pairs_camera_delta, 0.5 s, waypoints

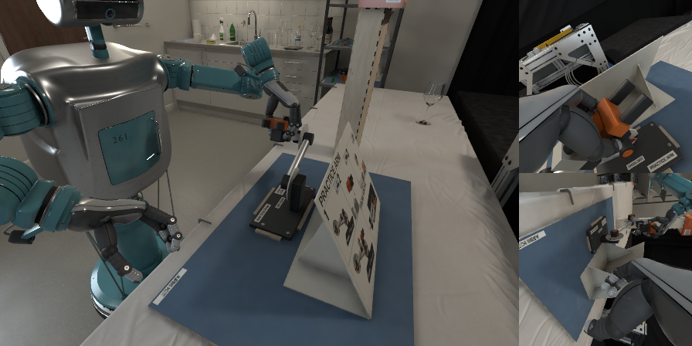R -171 139 426, 58 81 6, 54 -44 72, 55, tips 16 12 124, 21 82 125, 5 81 125. L 56 -110 719, -12 94 31, -90 -23 36, 26, tips 15 -24 124, 21 -65 125, 4 -65 126. Base. Camera 558, 1 -85 -53

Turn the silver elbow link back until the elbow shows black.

R: position x=+0 y=+0 z=+0 grip=+1 thumb thumb_x=+0 thumb_y=-1 thumb_z=+0 index index_x=+0 index_y=+0 index_z=+0 middle middle_x=+0 middle_y=+1 middle_z=+0 | L: position x=-6 y=+43 z=+16 rotation rx=+11.5 ry=+2.9 rz=-4.3 grip=-15 thumb thumb_x=-1 thumb_y=-29 thumb_z=-10 index index_x=-1 index_y=+18 index_z=-7 middle middle_x=+0 middle_y=+12 middle_z=-5 | base forward=+0 left=+0 turn_left=+0.0
